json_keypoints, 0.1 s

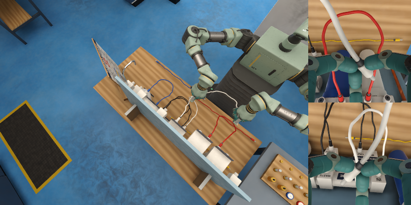R 511 -201 344, 13 -3 -99, 44 90 3, 8, tips 0 -16 132, 7 7 131, -6 8 129. L 452 81 344, 19 4 -98, -50 87 -6, 8, tips 0 16 132, 9 -6 131, -4 -9 129. Base. Camera 919 -105 1301, -20 -26 -94, -69 72 -5
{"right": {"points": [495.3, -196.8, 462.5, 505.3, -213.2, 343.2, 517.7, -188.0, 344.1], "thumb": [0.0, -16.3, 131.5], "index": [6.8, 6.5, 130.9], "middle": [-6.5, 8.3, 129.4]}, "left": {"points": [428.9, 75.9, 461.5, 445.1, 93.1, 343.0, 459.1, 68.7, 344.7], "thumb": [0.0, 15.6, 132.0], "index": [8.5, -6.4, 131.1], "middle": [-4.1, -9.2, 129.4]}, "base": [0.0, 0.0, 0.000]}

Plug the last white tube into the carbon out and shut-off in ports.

{"right": {"points": [540.4, -166.3, 473.0, 553.2, -172.9, 353.5, 557.9, -153.5, 354.6], "thumb": [0.0, -5.3, 126.5], "index": [-3.2, -1.5, 123.0], "middle": [0.5, 0.3, 123.4]}, "left": {"points": [472.4, 28.8, 461.0, 493.6, 36.3, 342.7, 499.7, 17.3, 344.3], "thumb": [0.0, 2.6, 125.0], "index": [-3.5, 2.6, 121.1], "middle": [2.9, 1.8, 121.4]}, "base": [0.0, 0.1, 0.000]}
